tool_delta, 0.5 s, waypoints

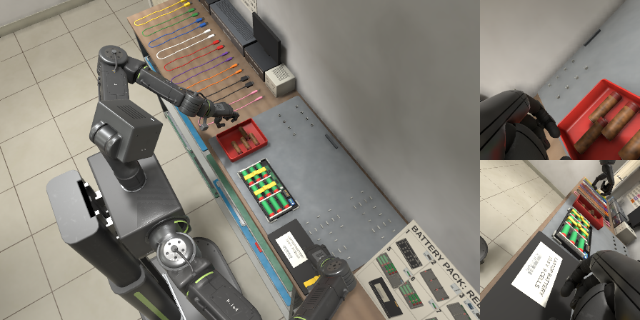R 127 1290 409, -1 100 5, -42 -5 91, 15, tips 14 20 91, 14 59 92, 6 37 62, -9 34 55, -18 32 50. L -135 1268 936, 10 99 4, -92 10 -39, 13, tips 14 -21 90, 14 -57 92, 5 -36 62, -9 -34 55, -18 -32 50. Base. Camera 1370, -6 85 52, 100 7 0

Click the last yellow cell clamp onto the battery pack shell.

R500459517501501499500t499500499i500500500m500500500r500500500l500500499 L500500500499499500499t500500500i500500500m500500500l500500500 B500501500
